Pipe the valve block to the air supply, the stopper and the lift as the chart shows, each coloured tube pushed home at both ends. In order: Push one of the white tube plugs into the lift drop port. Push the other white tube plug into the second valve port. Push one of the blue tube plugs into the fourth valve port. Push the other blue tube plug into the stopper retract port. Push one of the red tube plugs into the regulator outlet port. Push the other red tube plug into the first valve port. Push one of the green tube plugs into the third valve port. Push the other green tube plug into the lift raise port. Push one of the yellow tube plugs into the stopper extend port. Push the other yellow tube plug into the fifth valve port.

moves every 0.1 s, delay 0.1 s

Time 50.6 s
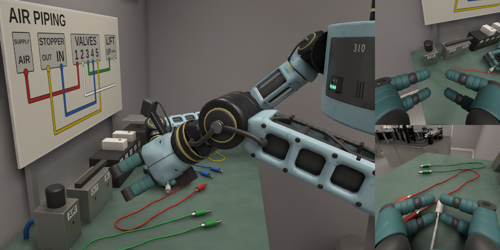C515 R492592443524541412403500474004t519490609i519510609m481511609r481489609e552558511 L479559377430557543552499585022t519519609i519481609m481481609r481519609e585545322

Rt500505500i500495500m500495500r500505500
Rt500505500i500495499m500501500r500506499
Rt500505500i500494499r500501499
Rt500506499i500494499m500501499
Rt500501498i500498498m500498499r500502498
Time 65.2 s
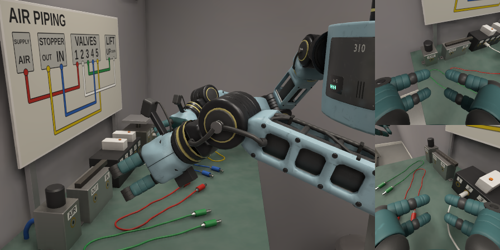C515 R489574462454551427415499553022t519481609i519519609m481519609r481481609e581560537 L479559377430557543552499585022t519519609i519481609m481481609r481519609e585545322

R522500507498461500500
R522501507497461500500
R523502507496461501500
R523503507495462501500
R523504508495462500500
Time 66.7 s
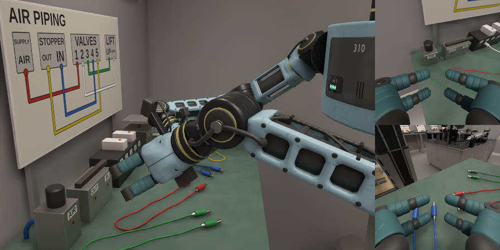C515 R514584468564540434428500430022t519481609i519519609m481519609r481481609e553552523 L479559377430557543552500585022t519519609i519481609m481481609r481519609e585545322

Re493494497
hold
R502501500
hold
hold
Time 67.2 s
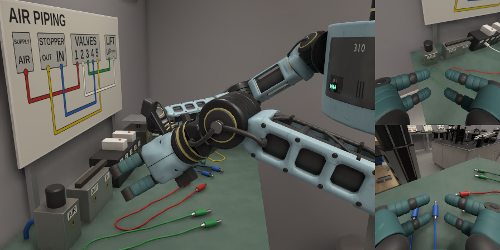C515 R516586468566540437431500428022t519481609i519519609m481519609r481481609e552550523 L479559377430557543552499585022t519519609i519481609m481481609r481519609e585545322

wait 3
R504505500500501500500t500504500i500497500m500496500r500504500
R507510500500502500500t500504498i500494497m500495498r500506497
R508515500t500503500i500497500m500497501r500504500
R507516500500502500500t500504498i500493497m500494497r500507497
R504515500t500500501i500500501m500500501r500500501
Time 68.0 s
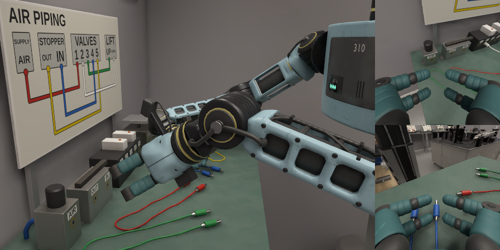C515 R517589468565540436430500429014t519485608i519515608m481515608r481485608e554552524 L479559377430557543552499585022t519519609i519481609m481481609r481519609e585545322

R502512500i500501501
hold
hold
hold
Rr500499501
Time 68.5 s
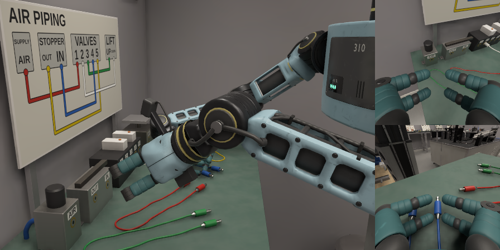C515 R517593468565540435429500429014t519485609i519515609m481515608r481486608e554552523 L479559377430557543552499585022t519519609i519481609m481481609r481519609e585545322

Rm500501501
Rr500498501
Rt500505500i500495500m500496501r500504501
R501500500
Rt500505500i500495500m500495500
R502500500t500505500i500495500m500495500r500505500
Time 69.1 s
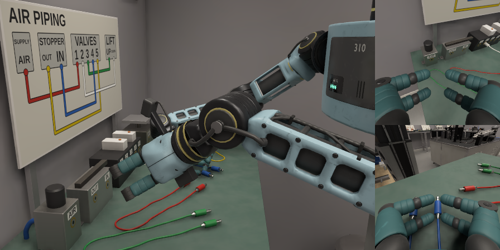C515 R517593468564541435429500429005t519489609i519511609m481512609r481488610e554552523 L479559377430557543552499585022t519519609i519481609m481481609r481519609e585545322

R502500500500500500500t500505500i500495500m500495499r500506499
Rt500505500i500495500m500495500
Rt500505500i500495500m500499500r500501499
Rt500505500i500495500m500500499
Rt500506499i500494499m500500499r500501499
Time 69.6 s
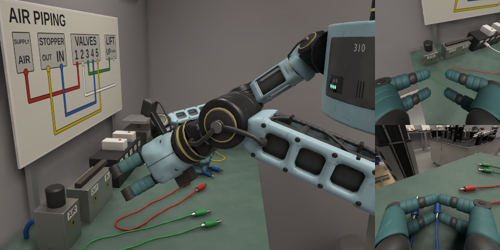C515 R517593468564541435429500429000t519495611i519507611m481509610r481489610e554552523 L479559377430557543552499585022t519519609i519481609m481481609r481519609e585545322

Rt500504498i500495498m500499499r500501499
Rt500504496i500494495m500495497r500505497
Rt500507493i500490491m500491494r500509494
Rt500509491i500486487m500487490r500514490
Ri500485487m500486489
Ri500486488m500486490
Rt500509493r500514489e502506494
R501498499e504510492
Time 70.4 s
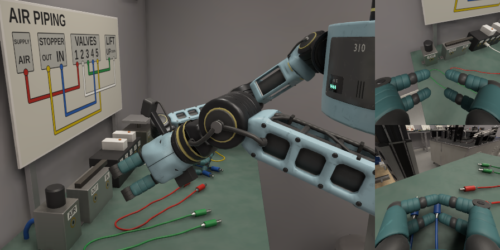C515 R517593468564541435429500429000t519496609i519506610m481509609r481489610e554553523 L479559377430557543552499585022t519519609i519481609m481481609r481519609e585545322

R501491499500502500500e507511495
R501482500500504500500e508507502
R500469500500509500500
R498459500499514500500
R493456501499521499500
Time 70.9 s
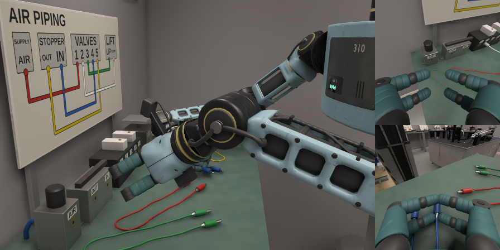C515 R517587467561541432426500433000t519496609i519506610m481509610r481489610e558555525 L479559377430557543552499585022t519519609i519481609m481481609r481519609e585545322

R489457502498528499500
R485463503497533498500
R483470503496536498500
R482477504496538499500
R481482505496538499500
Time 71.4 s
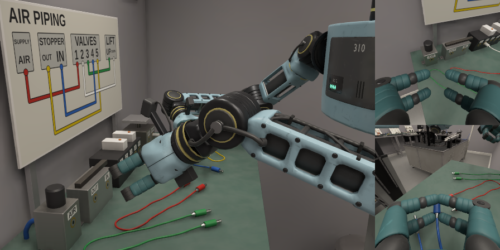C515 R511573467532539414406500465000t519496609i519506610m481509610r481489610e570555536 L479559377430557543552499585022t519519609i519481609m481481609r481519609e585545322

R480485506496538500500
R480487506496538500500
R480489506497539500500r500514489
R480491506497539500500m500486488e537492519
R481493507498539500500e533489518
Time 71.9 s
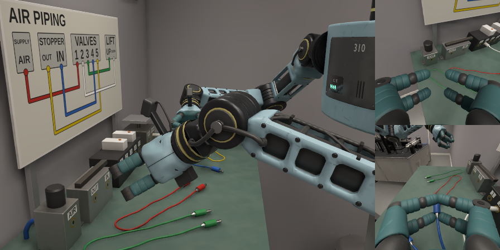C515 R503568469486536408401500515000t519496609i519506610m481509610r481489610e584553545 L479559377430557543552499585022t519519609i519481609m481481609r481519609e585545322

R481495507499539501500
R481498508500539501500
R481501508500539501500e512476517
R483502506500537501500e510492506
R484503505500536501500
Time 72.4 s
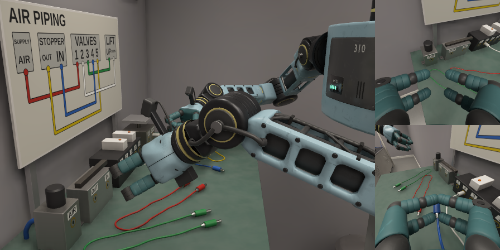C515 R493568473443537427421500561000t519496609i519506610m481509610r481489610e592547551 L479559377430557543552499585022t519519609i519481609m481481609r481519609e585545322

R484504505500536500500
R482506508501538500500
R480508511501540499500
R480510512501541498500r500513490e511562412
R481513512501540497500
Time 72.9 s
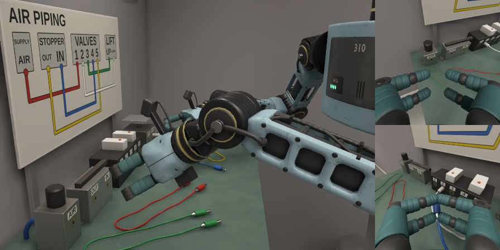C515 R486570476417537460456500590000t519496609i519506610m481509610r481490609e599569529 L479559377430557543552500585022t519519609i519481609m481481609r481519609e585545322

R482516511500537497500
R483520509500533498500
R484524507500528498500
R487525504501522499500
R490524502501516499500
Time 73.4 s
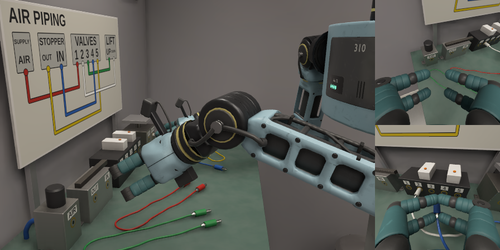C515 R479577481408540499499501600000t519496609i519506610m481509610r481490610e598579502 L479559377430557543552499585022t519519609i519481609m481481609r481519609e585545322

R493517501
R496511500
R498505500500502500500
hold
hold
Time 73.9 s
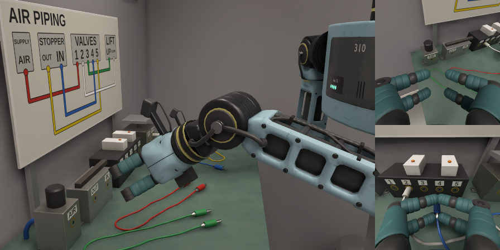C515 R476583481409541509510500600000t519496609i519506610m481509610r481490610e598580495 L479559377430557543552499585022t519519609i519481609m481481609r481519609e585545322

R501500501
hold
hold
R499500502500503500500
R496500502500506500500
R494499503500508500500
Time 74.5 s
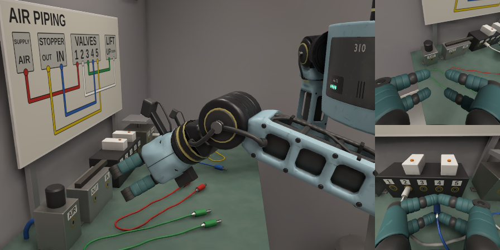C515 R476583482409541511512500599000t519496609i519506610m481509610r481490610e598580494 L479559377430557543552499585022t519519609i519481609m481481609r481519609e585545322

R493499503500509500500r500514489e490500483
R493499503500509500500
R494499503500508500500
R494499502
R494499502
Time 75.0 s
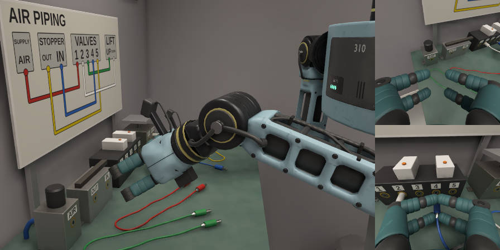C515 R473583483411541520522500597000t519496609i519506610m481509610r481490610e594580488 L479559376430557543552499585022t519519609i519481609m481481609r481519609e585545322

R494500502
R494500502
R495499502
R495499502
R496499502
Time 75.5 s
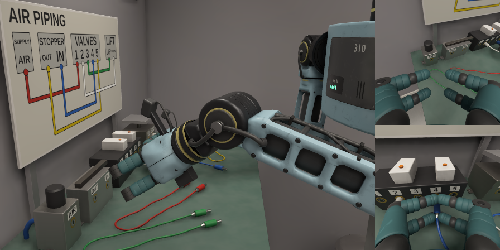C515 R470583483411541521523500597000t519496609i519506610m481509610r481490610e592580487 L479559376430557543552499585022t519519609i519481609m481481609r481519609e585545322

R497499502
hold
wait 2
R498500502
R497500502
hold
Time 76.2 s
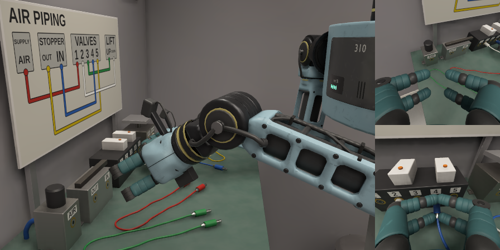C515 R470583483411541521523500597000t519496609i519506610m481509611r481490610e591579487 L479559376430557543552499585022t519519609i519481609m481481609r481519609e585545322

hold
R497500501
R498500501
hold
hold
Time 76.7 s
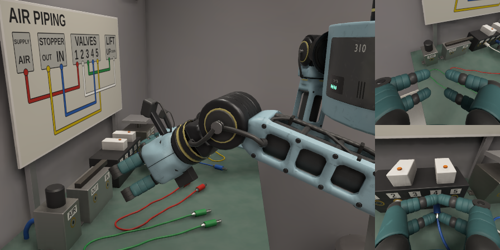C515 R469583484411541521523500597000t519496609i519506610m481509611r481490610e590579487 L479559376430557543552499585022t519519609i519481609m481481609r481519609e585545322

hold
R498500501t500512489i500482482m500481482r500518483
R495500502t500513488i500480480m500480480r500520481
R493500502
R491501503t500513488i500480480m500480479
R490501503
R488501503
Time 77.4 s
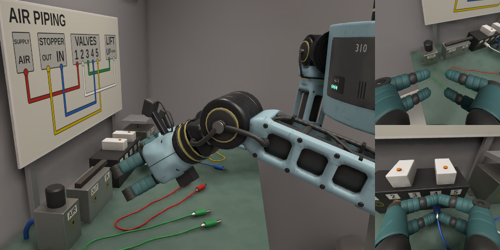C515 R468583484411541521523500597000t519496609i519506610m481509610r481490609e589579487 L480559376430557543552499585022t519519609i519481609m481481609r481519609e585545322

R489502503
Rm500479480
R497501502
R501500501
R503500501
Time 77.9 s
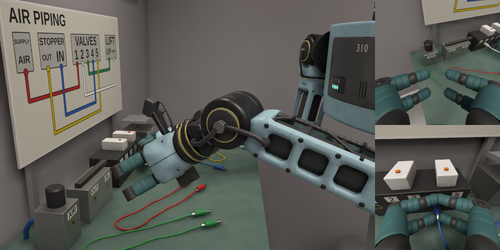C515 R467583484411541521523500597000t519496609i519506610m481510610r481490609e588579487 L480559376430557543552499585022t519519609i519481609m481481609r481519609e585545322

R504500500
hold
hold
hold
R501500501
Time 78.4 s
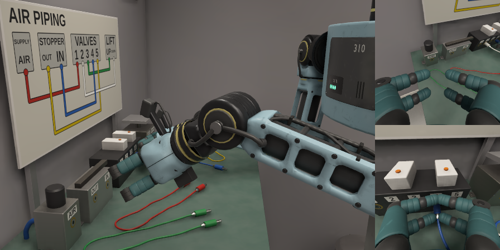C515 R467583484411541521523500597000t519496609i519506610m481509610r481490609e589579487 L479559376430557543552499585022t519519609i519481609m481481609r481519609e585545322

R500500501t500506493i500487487m500486486r500514488
R499500501t500494498i500501495m500498494r500502495
Rt500487500i500512499m500509498r500492499
Ri500514501m500510499r500490500
R503498500t500490502m500511501r500490502
R511490498500497500500i500506501m500505501r500495501e506501509
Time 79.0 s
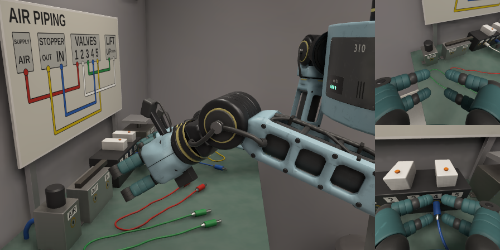C515 R467583484411541521523500597017t519484609i519517609m481518609r481482609e589579487 L479559377430557543552499585022t519519609i519481609m481481609r481519609e585545322

R520482496500492500500
R528475495500484500500t500499500
R532474494500476499500
R532478495500469498500r500501500
R530483495500464497500
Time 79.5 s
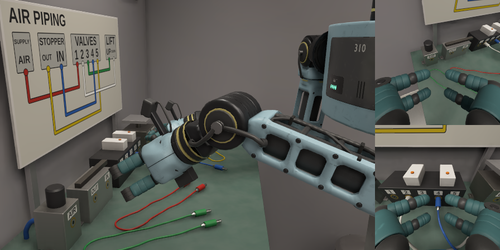C515 R476576482409542503503500600022t519481609i519519609m481519609r481480609e595579499 L479559376430557543552499585022t519519609i519481609m481481609r481519609e585545322

R527489496500462496500
R526493496501460495500e501467589
R525495497501460495500e497457587
R525496498501460495500
R525497499501460496500
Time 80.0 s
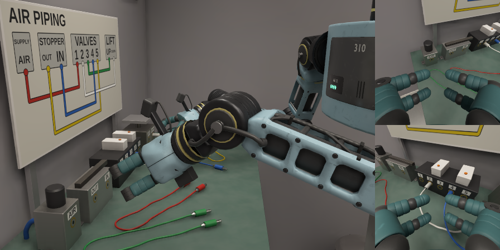C515 R486573479421547461455499589022t519481609i519519609m481519609r481481609e597568530 L479559377430557543552499585022t519519609i519481609m481481609r481519609e585545322

R525497500502461496500
R525498501502461497500
R524498502501461498500
R525498502500460499500
R525498502499460500500
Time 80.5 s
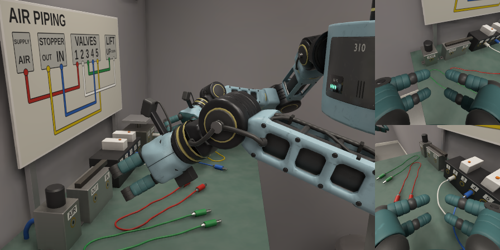C515 R495574478452552430417500556022t519481609i519519609m481519609r481481609e593553547 L479559377430557543552499585022t519519609i519481609m481481609r481519609e585545322

R527499502498460501500
R527501502497460501500
R527502502496460501500
R527503503495460500500
R527503504495460500500
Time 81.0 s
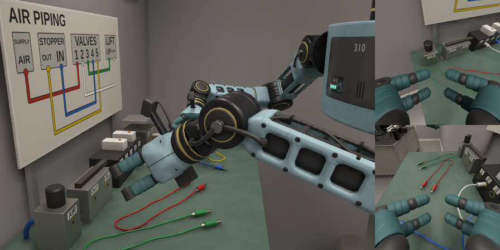C515 R506575479492549413400500509022t519481609i519519609m481519609r481481609e585553545 L479559377430557543552500585022t519519609i519481609m481481609r481519609e585545322

R527504505495460499500
R527504505495460499500
R527506505496461499500
R526508504496462498500e465498483
R525511503497464498500e466493486
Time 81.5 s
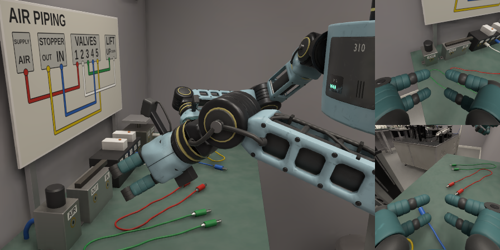C515 R517577481537544418409500459022t519481609i519519609m481519609r481481609e573554539 L479559377430557543552500585022t519519609i519481609m481481609r481519609e585545322

R522515502498467498500e469491487
R520518500498472499500e473492488
R516520498499478499500e479494489
R513520497500484500500e484495491
R509515497e489495495
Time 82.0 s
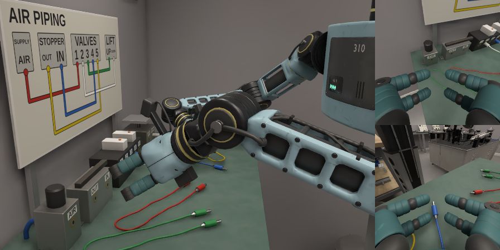C515 R525584481564540435429500430022t519481609i519519609m481519609r481481609e563551535 L479559377430557543552500585022t519519609i519481609m481481609r481519609e585545322

R505510498501495500500e492495498
hold
hold
hold
hold
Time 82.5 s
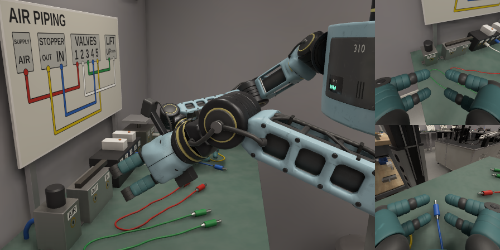C515 R526586480567541438432500427022t519481609i519519609m481519609r481481609e561550535 L479559377430557543552499585022t519519609i519481609m481481609r481519609e585545322

hold
hold
hold
R502499499
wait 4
R503503499500497500500t500502499i500497499m500498499r500502499
R505506498499494500500t500506496i500491495m500491495r500509495e493499494
R507512497499492500500t500502498i500497498m500497498r500503498e490498492
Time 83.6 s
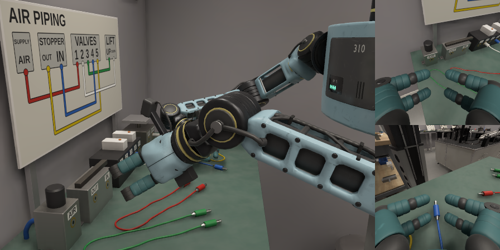C515 R526587480568541439433500426020t519482609i519518609m481519609r481482609e561550535 L479559377430557543552500585022t519519609i519481609m481481609r481519609e585545322

R507515497499491501500t500506496i500491494m500490494r500509494e489496492
R505516498t500500501i500499501m500499501r500501501e490497493
R504514499t500504499i500494498m500494498r500506498e492497495
Rt500498503i500504504m500504504r500496504
R502505500501499500500
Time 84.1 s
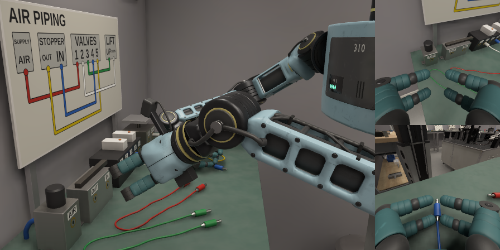C515 R528592479573540445440499420007t519487606i519510606m481511605r481490605e558549533 L479559377430557543552499585022t519519609i519481609m481481609r481519609e585545322

R501502500m500505504r500494504
Rr500497502
Rr500497502
Rm500503502
Rt500505500i500495500m500497502r500503502
R501500500m500496501r500504501
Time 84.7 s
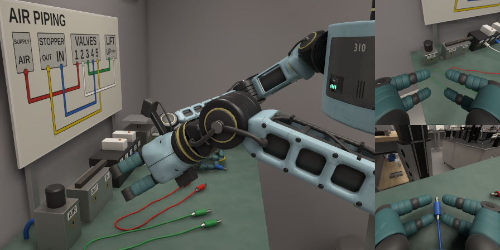C515 R528593479573541446440500420014t519485609i519515609m481513608r481486608e558548532 L479559377430557543552499585022t519519609i519481609m481481609r481519609e585545322

R501499500t500505500
Rt500505500i500495500m500495500r500505500
Rt500505500i500495500m500495500r500505500
Rt500505500i500495500m500495500r500505500
Rt500505500i500495500m500500499r500500499
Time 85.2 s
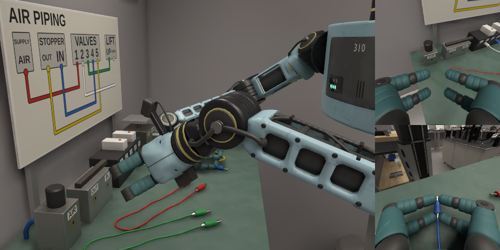C515 R528593479573541446440500420000t519493609i519507609m481510610r481490610e558548532 L479559377430557543552499585022t519519609i519481609m481481609r481519609e585545322

R502500499t500505500i500495500m500500499r500500499
Rt500506499i500494499
hold
Rt500504497i500495496m500496498r500504498
Rt500506493i500490491m500491494r500509494
Rt500509491i500486487m500487491r500513491
Rt500510491i500485487m500486490r500514490
R501498500500501500500r500514489
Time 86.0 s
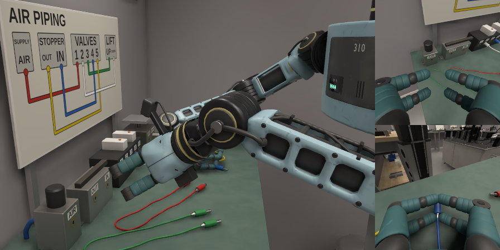C515 R528593479573541445440500420000t519496610i519506610m481510609r481490609e558548532 L479559377430557543552499585022t519519609i519481609m481481609r481519609e585545322

R501491499500503500500m500486489
R500483498500506500500
R496474494500512500500
R490469489499519500500
R480469481499526500500
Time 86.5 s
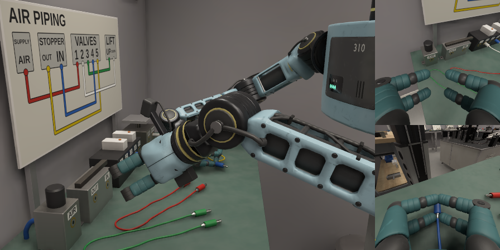C515 R527588478569541440434500424000t519496610i519506610m481509610r481490610e560547536 L479559377430557543552499585022t519519609i519481609m481481609r481519609e585545322

R472472473498531499500
R466477467498535499500
R462482463498537499500r500514489
R461486460498538499500
R460489457498539500500e509502505
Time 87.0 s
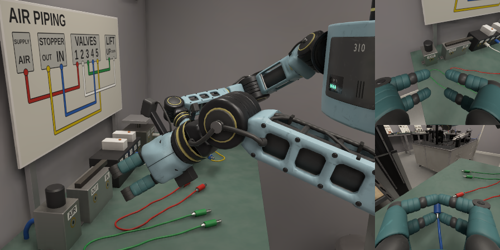C515 R515579467540540417410500457000t519496610i519506610m481509610r481490610e564546540 L479559377430557543552499585022t519519609i519481609m481481609r481519609e585545322

R462492455498539500500e508503504
R463494453498539500500
R465497452499539500500
R467499450499539501500
R469500449500539501500
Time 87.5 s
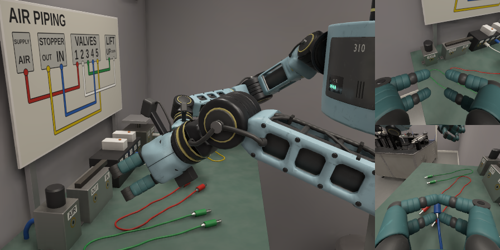C515 R499577449496539408400501504000t519496610i519506610m481509610r481490610e566547540 L479559377430557543552499585022t519519609i519481609m481481609r481519609e585545322

R472501449500538501500
R476499451499535502500
R480497455498531502500
R482496458498530503500
R481497462498532502500
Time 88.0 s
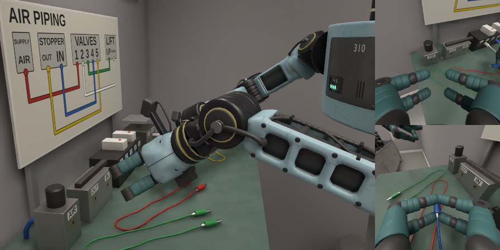C515 R488578431456541420412501548000t519496610i519506610m481509610r481490610e560551533 L479559377430557543552500585022t519519609i519481609m481481609r481519609e585545322

R479498469499537502500
R478500477500540501500
R480501486500542500500
R484503494500542500500e533537418
R488503500500542500500e530524423
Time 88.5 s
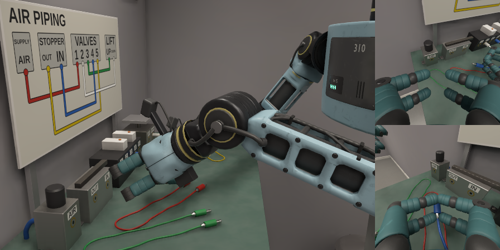C515 R480578420426539446441500581000t519496610i519506610m481510610r481490610e570572505 L479559376430557543552499585022t519519609i519481609m481481609r481519609e585545322

R491503505500541500500
R492503509501540500500
R493504510501538500500
R491504511501535500500e497493453
R488505510500531500500e484488466
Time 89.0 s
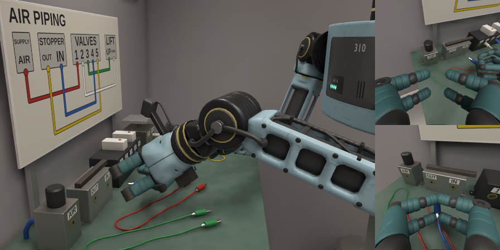C515 R475580423409540489488501599000t519496610i519506610m481510610r481491610e577575481 L479559376430557543552499585022t519519609i519481609m481481609r481519609e585545322

R484506510500526500500e475485477
R482507509500518500500e476486484
R483506507
R488504504
R493502502
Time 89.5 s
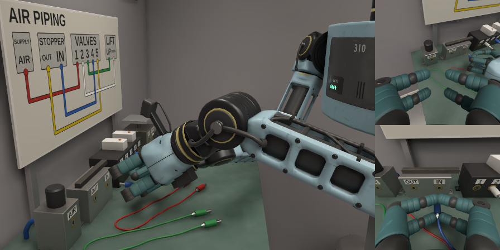C515 R469583427410541514515500599000t519496610i519506610m481510610r481491610e569571475 L479559376430557543552499585022t519519609i519481609m481481609r481519609e585545322

hold
hold
hold
hold
hold
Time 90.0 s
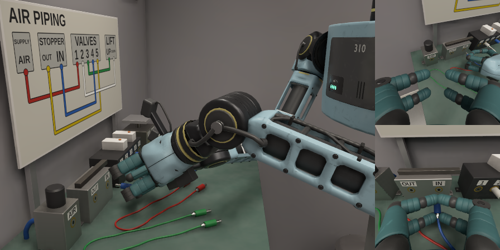C515 R467583427410541514516500599000t519496610i519506610m481510610r481491610e569570475 L479559376430557543552499585022t519519609i519481609m481481609r481519609e585545322

R501499502
hold
R501499503
hold
hold
hold
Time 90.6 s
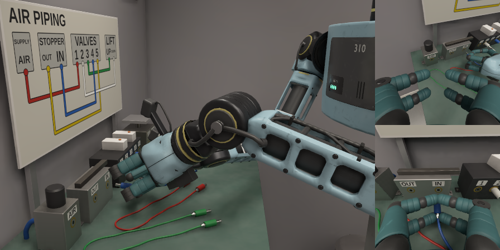C515 R467583427410541514516500599000t519496610i519506610m481510610r481491610e569571475 L479559376430557543552499585022t519519609i519481609m481481609r481519609e585545322

R499500502500502500500
R497501502500504500500
R495502503500506500500
R494502504500507500500e489491493
R494501504500507500500e488491494
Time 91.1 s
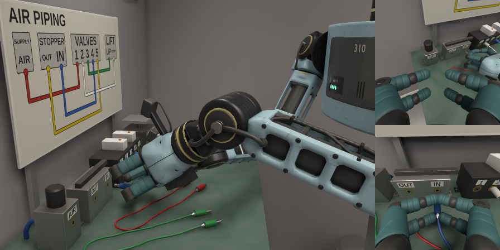C515 R466584428411541519521500598000t519496610i519506610m481510610r481491610e567569473 L479559376430557543552499585022t519519609i519481609m481481609r481519609e585545322

R495501504500506500500
R495500503
R494500503
R494499503
R494499502
